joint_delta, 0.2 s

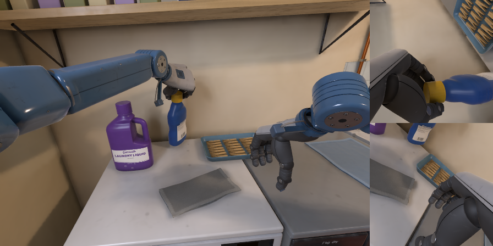R joints 34 26 -66 113 8 -83 62, 620 4 119, 1 0 -100, 99 13 1, 85, tips 22 13 177, 30 120 178, 5 120 178, -18 121 173, -39 124 155. L joints 48 36 -50 79 52 -31 -63, 994 256 270, 79 22 -57, -27 96 0, 25, tips 24 -37 176, 30 -92 179, 6 -75 177, -18 -78 173, -40 -81 155. Torso joints 617. Camera 206 256 471, 92 -4 -39, -6 -100 -6

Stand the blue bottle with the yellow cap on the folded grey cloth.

R499500500500499500500501t500500500i500500500m500500500r500500500l500500500 L467526521587441466568485t499469491i499524492m501506497r500500500l500500500
